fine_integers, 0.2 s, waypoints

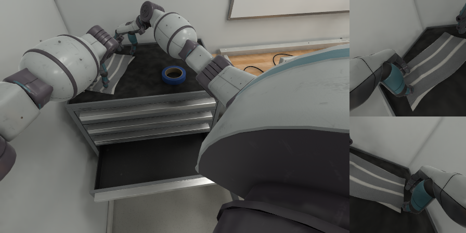R 849 -629 996, 22 7 -97, 93 28 23, 44, tips 18 25 153, 30 89 154, 6 89 154. L 759 -379 990, 2 -5 -100, -97 -24 -1, 45, tips 20 -25 154, 30 -89 154, 5 -91 155. Camera 110 -63 1516, 38 -52 -77, -80 -60 0
84942,-62920,99583,17824,24013,2792,4372,1777,2511,15304,2997,8927,15417,598,8918,15427,75924,-37886,98984,24512,-19247,740,4495,1950,-2454,15362,3021,-8896,15419,548,-9083,15484

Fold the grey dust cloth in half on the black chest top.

86149,-62730,101660,18061,24344,2013,4208,2077,2711,15304,3027,8979,15401,600,8934,15433,76760,-38014,101084,24491,-19264,762,4271,2150,-2654,15362,3024,-8902,15416,549,-8956,15485
